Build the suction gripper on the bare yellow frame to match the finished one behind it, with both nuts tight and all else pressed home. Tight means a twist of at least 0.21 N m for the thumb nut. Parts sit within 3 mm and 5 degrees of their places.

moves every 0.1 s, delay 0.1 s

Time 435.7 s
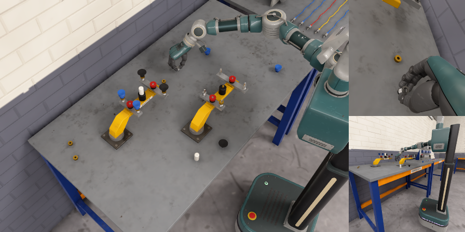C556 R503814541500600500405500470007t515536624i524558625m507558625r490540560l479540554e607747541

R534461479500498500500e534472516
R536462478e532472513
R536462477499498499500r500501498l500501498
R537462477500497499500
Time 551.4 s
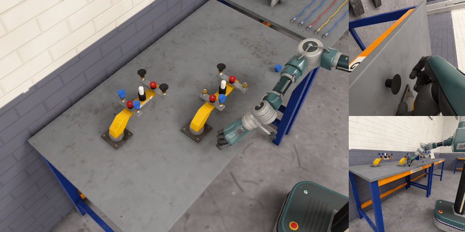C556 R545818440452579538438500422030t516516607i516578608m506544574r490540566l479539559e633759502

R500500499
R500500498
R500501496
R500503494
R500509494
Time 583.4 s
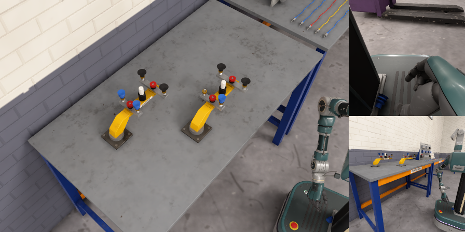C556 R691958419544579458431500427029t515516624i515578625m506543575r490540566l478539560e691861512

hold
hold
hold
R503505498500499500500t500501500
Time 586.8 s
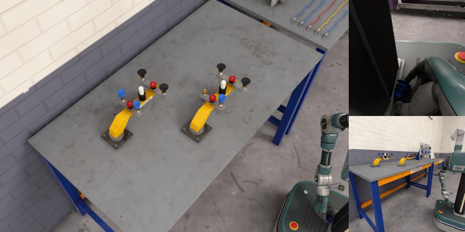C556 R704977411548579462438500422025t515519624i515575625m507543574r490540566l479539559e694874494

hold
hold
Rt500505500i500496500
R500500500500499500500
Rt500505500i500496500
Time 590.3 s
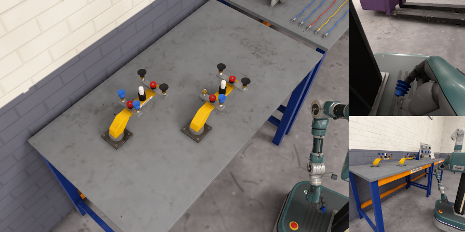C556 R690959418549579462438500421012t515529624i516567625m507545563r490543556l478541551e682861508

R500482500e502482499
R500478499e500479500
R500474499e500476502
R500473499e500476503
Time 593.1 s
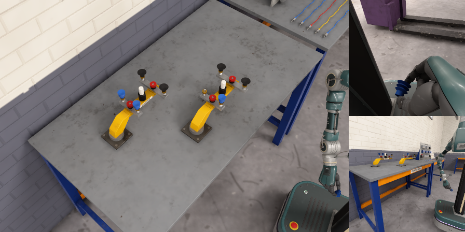C556 R690905418549579462438500421012t515529624i516566625m507545563r490543556l478541551e682806508

R495495500
R488490502501500501500
R478483504502499502500t501507499
R471477506502498503500
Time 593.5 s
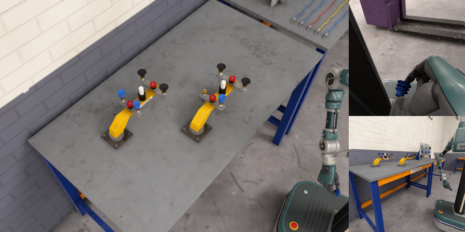C556 R687903418548579462438500421012t515529624i516566625m507545563r490543556l478541551e680805509

R465472506503498503500
R463470507503498504500
R462469507503498505500
R462469508504497505500
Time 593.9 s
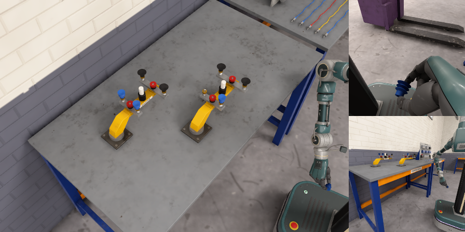C556 R671890422544583467441500419012t515529624i516566625m507545563r490543556l478541551e665791514

R462469507504497505500
R462469507504497506500
R463468507505497506500
R464467507505497506500
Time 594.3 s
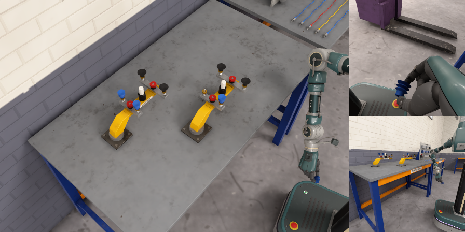C556 R656879425539588473444500417012t515529624i516566625m507545563r490543556l478541551e655779515

R467464508504497507500
R470462509504497507500
R474459509505496507500
R477457508505496507500
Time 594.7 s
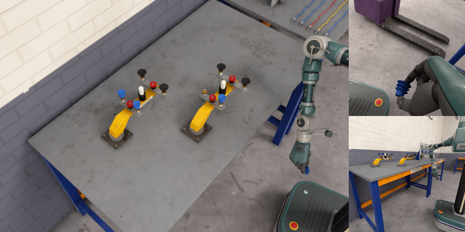C556 R640862430530594481448500415012t515529624i516566625m507545563r490543556l478541551e643754514

R481455508504497507500
R485454509504497507500
R488455509504497507500e506449499
R489457508504497506500t502507498e510452499
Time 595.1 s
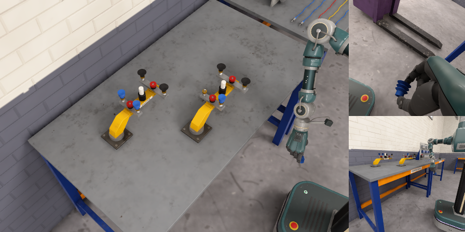C556 R633845434522597488451500413012t515529624i516566625m507545563r490543556l478541551e643737514

R491466506503498504500e509463497
R494475504502498503500e507471497
R496482503e506479497
R496487503501499502500e506486500
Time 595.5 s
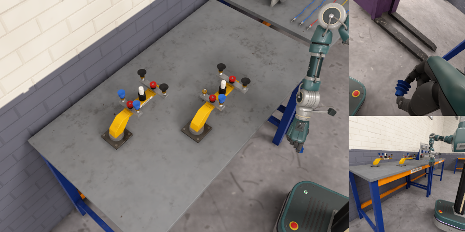C556 R628831437515599492454500411012t516529624i516566625m507545563r490543556l478541551e646721514

R495485502501499502500e510490505
R497484501501499502500e513495508
R497480501501498502500e521502517
R493468504502498504500e535510529
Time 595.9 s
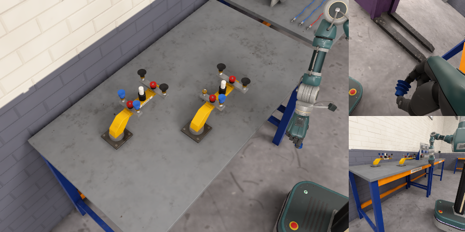C556 R626824439512599494456500410012t516529624i516566625m507545563r490543556l478541551e653717517

R490457508503498505500e543514534
R489454511503498506500e541512528
R487455515502498505500
R486459521502498504500
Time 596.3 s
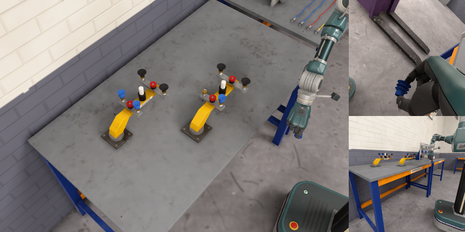C556 R621806444504600498458500409012t516529624i516566625m507545563r490543556l478541551e670720528

R486466529502498503500
R488476537501499502500
R489487544e529512511
R491497547e527513510
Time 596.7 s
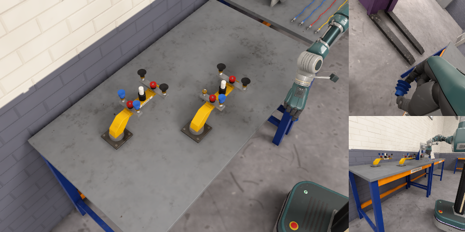C556 R616793458500600500460500408012t516529624i516566625m507545563r490543556l478541551e683723533

R492502547501500500500t500506499e523515508
R493505548e521515507
R493506548e516513505
R493506548e513511504
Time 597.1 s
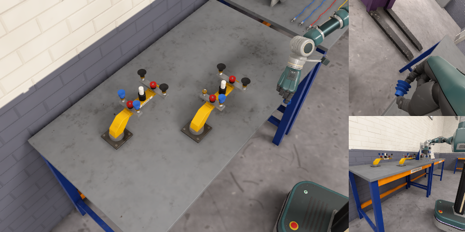C556 R613794479500600500460500408012t516528624i516566625m507545563r490543556l478541551e692729536

R493506548e510510503
R493506548e505509502
R493506548e501507501
R493506548e499508501
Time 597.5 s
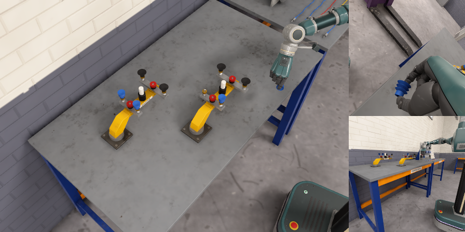C556 R610797501500600500460500408012t516528624i516566625m507545563r490543556l478541551e694733537

R492508547e494507500
R491510547
R489514545
R487519542
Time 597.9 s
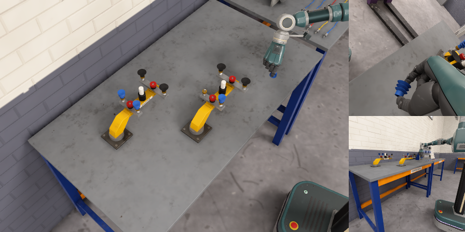C556 R606801522500600500460500408012t516528624i516566625m507545563r490543556l478541551e690737537

R486523538
R486526532e471516495
R487525525500500501500e471515494
R490519516
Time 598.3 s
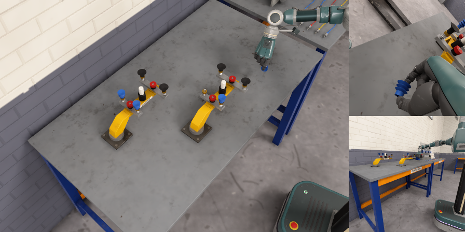C556 R600812538500600500460500408012t516528624i516566625m507545563r490543556l478541551e679743535

R494512509
R498505502501500500500
hold
hold
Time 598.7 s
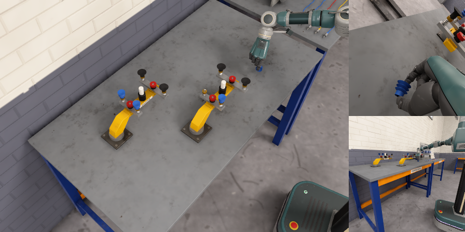C556 R598816541500600500460500408012t516528624i516566625m507545563r490543556l478541551e675745534

hold
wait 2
R501498498
hold
hold
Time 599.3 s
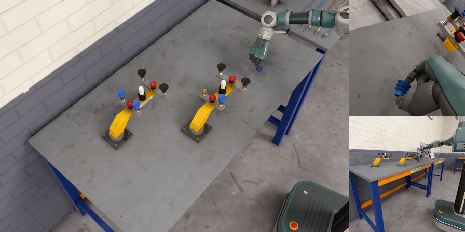C556 R598816541500600500460500408012t516528624i516566625m507545563r490543556l478541551e676745534

hold
R500504499
R500509498t499507498
R500510498
R501509498
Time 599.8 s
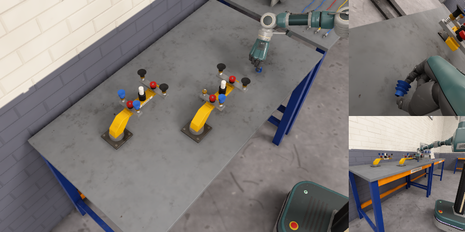C556 R598819541500600500460500408012t515528624i516566625m507545563r490543556l478541551e675746534

R501506499
R501504499
hold
hold
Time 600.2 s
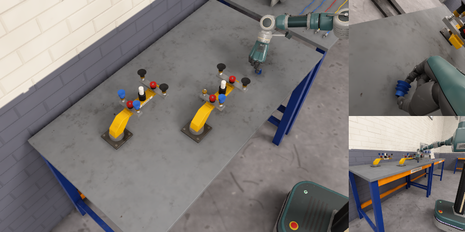C556 R598821541500600500460500408012t514529624i516566625m507545563r490543556l478541551e675748534

Rt502507499i501492498
hold
Rt501505499i500494499
Rt500502500i500498500
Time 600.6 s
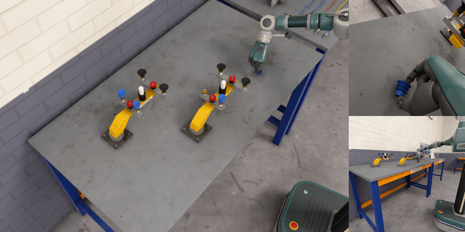C556 R598821541500600500460500408012t515528624i516566625m507545563r490543556l478541551e675748534

R501499498500499500500t499500500i500501500
Rt499499500
Rt499498500i500502500
Rt500498500i501502500
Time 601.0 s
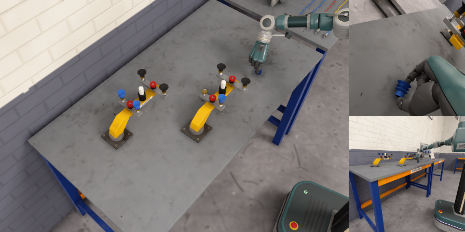C556 R598821541500600500461500408015t515526624i515569625m507545563r490543556l478541551e674748534

Rt500493500i500506500m500500502r500499501l500499501
Rt500493500i500506500m500499506r500499502l501498503
Rm500498507r500498506l501498505
Rt500497500m500499507r500499504
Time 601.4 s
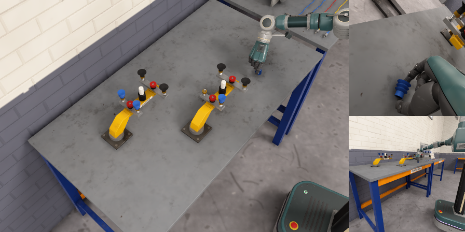C556 R598821541500600500461500408025t514520624i516575625m507543568r490542559l479539554e674748534

Rm499500505r500499506
R500498499t501499500m499501504r500499505l500500502
R500491499501501501500r500499503
R501485498501504502500i499500500m500500501r500500502l500500502
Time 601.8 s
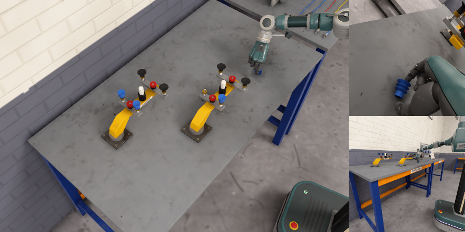C556 R598820541500600500461500408026t515518624i516575625m506544574r490540565l478539557e675747534

R502485498503513505500e527488509
R503489498506524509500l501500502e543486510
R503492497508529511500e547487509
R502493496509530511500e543486505
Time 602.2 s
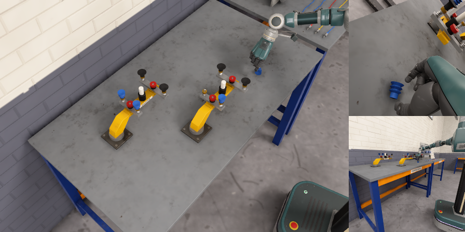C556 R598815542491599510436501424026t515518624i515576625m506543574r490540566l479539559e691742537

R501495496510527510500
R500496496510525508500
R500496496509522506500
R500496496507519505500e503483498
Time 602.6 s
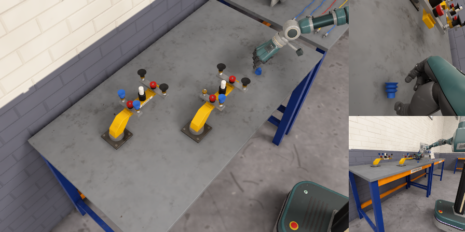C556 R598814541486595528412501452026t515518624i515576625m506543574r490540566l479539560e699733537

R501497496507516503500e502493499
R501498496507516503500e504506501
R500497496508518503500e502517502
R499497497510523503500e495521502
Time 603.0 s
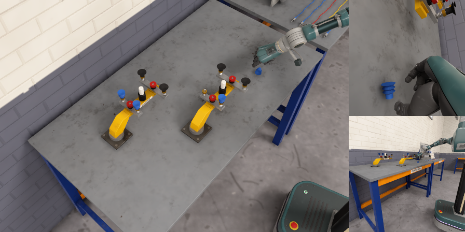C556 R599813540490591540403501475026t515518624i515576625m506543574r490540566l479539560e701734538

R497496497513527502500
R496495495514529501500
R496495493515529500500
R496496492515530498500
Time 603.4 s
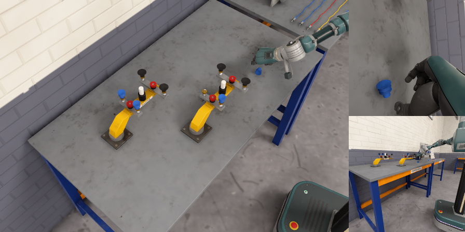C556 R598811540509582557401500515026t515518624i515576625m506543574r490540566l479539560e689739537

R497497492512526497500e449499488
R499498495507514497500
R501499498
R502500499501501500500
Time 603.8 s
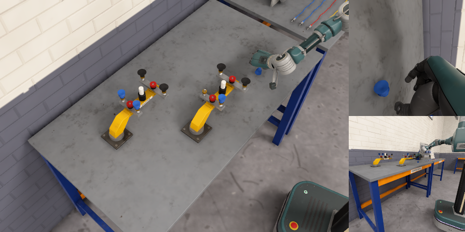C556 R597810538525575562407500538026t515518624i515576625m506543574r490540566l479539560e676739534

hold
hold
R500501499
R501504499
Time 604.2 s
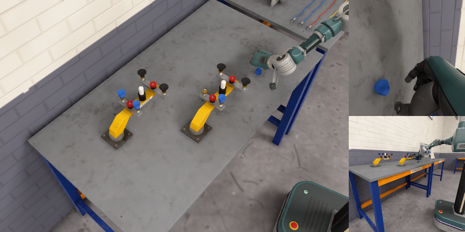C556 R598810538525574562408500538026t515518624i515576625m506543574r490540566l479539560e676739534

R501506499
R501507499500499500500
R500512499
R501518499
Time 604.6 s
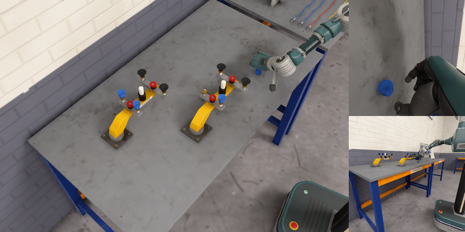C556 R598813538525574562407500537026t515518624i515576625m506543574r490540566l479539560e675740534

R500519498
R500517498
R500512499
R501508499
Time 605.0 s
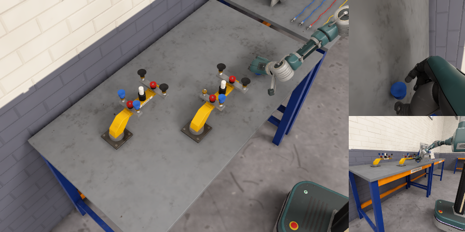C556 R598821538525574562407500538026t515518624i515576625m506543574r490540566l479539560e673745533

R501504498
hold
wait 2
Rt500505500i500495500
hold
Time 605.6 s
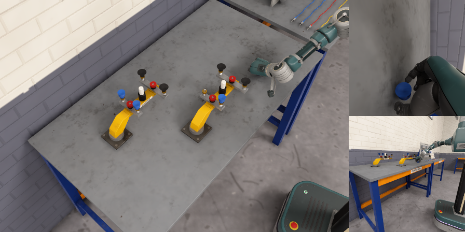C556 R598823538525574562407500537026t515518624i515575625m506543574r490540566l479539560e673746533

Rt500505500i500495500
Rt500504500i500495500
Rt500504500i500495500
Rt500504500i500495500
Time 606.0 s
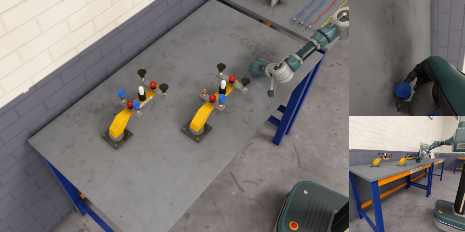C556 R598823538525574562407500537017t515524624i515569625m506543574r490540566l479539560e673746533

Rt500505500i500495500
Rt500502499i500497499
Rt500506498i501493498m500500498r500500498l500500498
Rm500500497r500500497
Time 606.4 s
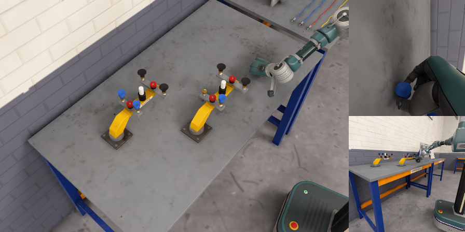C556 R598823538525574562407500537014t515526625i515567626m506543574r490540566l479539560e673746533

Rt500507499m500500497l500500497
Rm500500497r500500497
Rm500500497r500500497l501501498
Rm500500497r500500497l501501498
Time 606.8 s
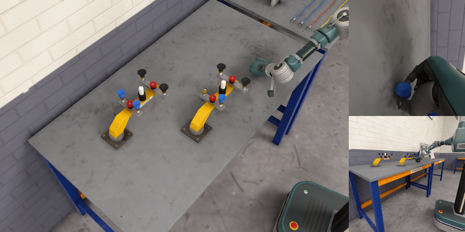C556 R598823538525574562407500537012t515527624i515566625m506543570r490540563l479539556e673746533

R500498499
R500492499499500500500m500500497r500501498l500501498
R501485500497500501500
R502483501487500505500
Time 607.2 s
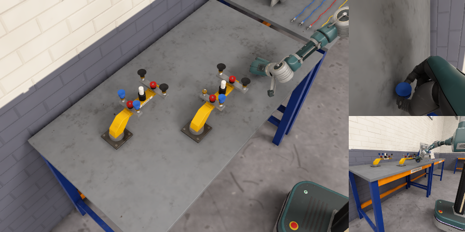C556 R598821538525575561407500537012t515528624i515566625m506544566r491541560l479541554e675744534

R502486502476500509500i501494499m500501500r499501499l500500499e538490510
R503489504470500512500e545493510
R502491503469500512500e542498507
R502492503469500512500e540503505
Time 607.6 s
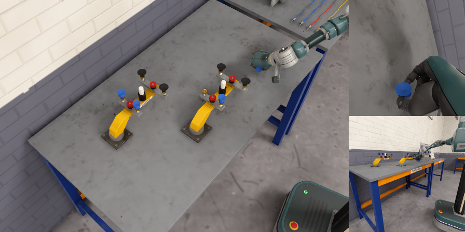C556 R598816539513594532407501537012t515528624i516565625m506544566r490542558l479541553e691741537

R502492503469500512500
R502493504469500513500
R502495504469500513500t501506499i500494499
R502494504469500512500
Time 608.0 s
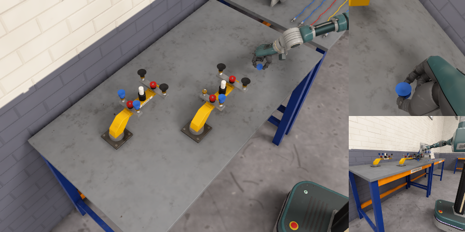C556 R598814539496599488407501537012t515528624i516565625m506544566r490542558l479541553e704744538

R502494503469500512500e516525498
R502495503469500512500
R503496503471500512500
R501495501482500508500
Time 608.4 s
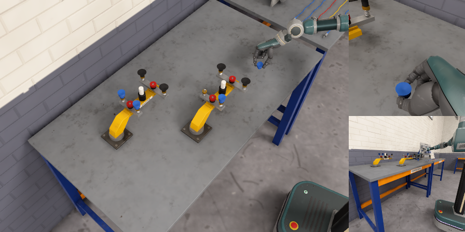C556 R598811539480582447407501537011t515528624i515565626m506544566r490542558l479541553e709754537

R500497498493500503500
hold
hold
hold
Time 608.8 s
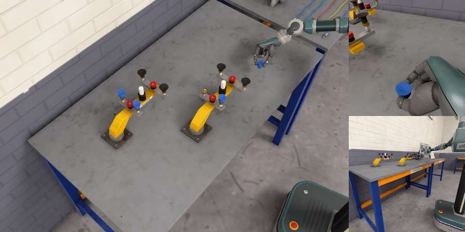C556 R598810539476575438407500537011t515529624i515565626m506544566r490542558l479541553e709755537

hold
R501507498501500501500
R501515498502500502500
R501519498502500502500
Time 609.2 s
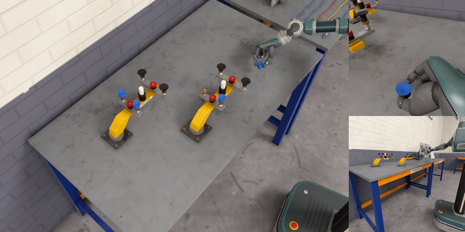C556 R598813539475575439407499537011t515529624i515565626m506544566r490542558l479541553e709757537

R501517498
R501513498501500501500
R501508499
R500505499
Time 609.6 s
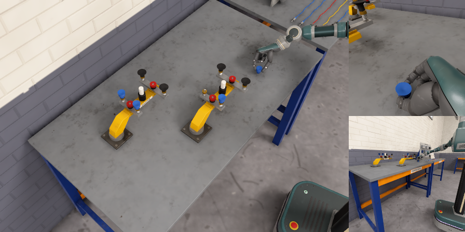C556 R598819539474575440407497537011t515529624i515565626m506544566r490542558l479541553e708759537

R500504498
R500503498
R501502498
hold
